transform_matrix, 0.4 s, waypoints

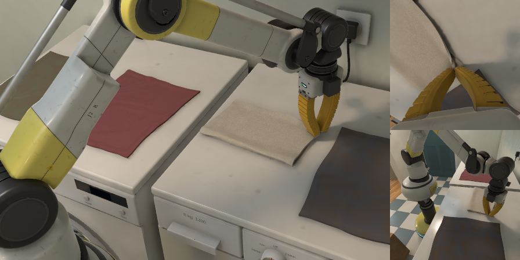R 634 -293 17, 0 0 -100, 86 -51 0, 0. Camera -336 -608 830, 65 44 -62, 50 -86 -8
matrix: 0.510 0.860 -0.004 0.634 0.860 -0.510 -0.003 -0.293 -0.005 -0.002 -1.000 0.017; gripper: 0.000

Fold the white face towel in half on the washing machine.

matrix: 0.511 0.860 -0.004 0.634 0.860 -0.511 -0.004 -0.292 -0.005 -0.002 -1.000 0.017; gripper: 0.035
